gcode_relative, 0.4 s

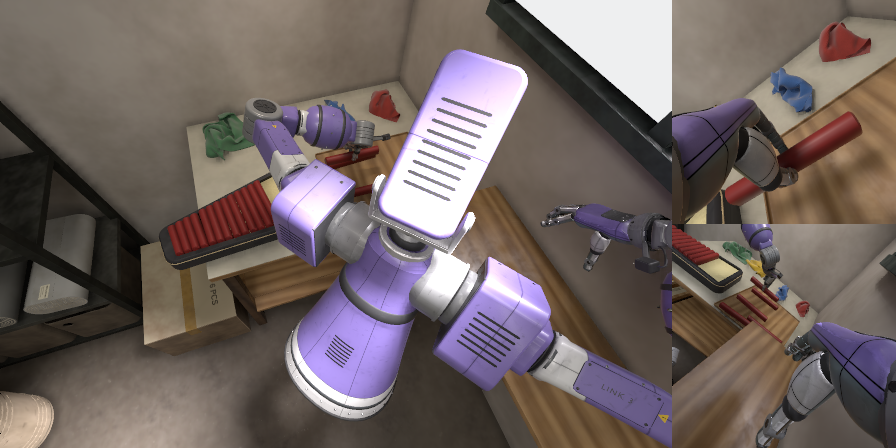R 331 -271 372, 0 0 -100, 47 88 0, 96, tips 15 -12 123, 21 106 124, 4 106 125, -13 107 122. L 464 375 112, 0 0 -100, -59 -81 0, 11, tips 15 -28 125, 15 -64 126, 7 -44 63, -10 -42 56. Base. Camera -229 -63 1006, 41 30 -86, 60 -80 0

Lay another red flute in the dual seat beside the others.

T2 G91 G1 X-16.5 Y13.1 Z12.9 A-3.4 B2.1 C-11.6 S0.0
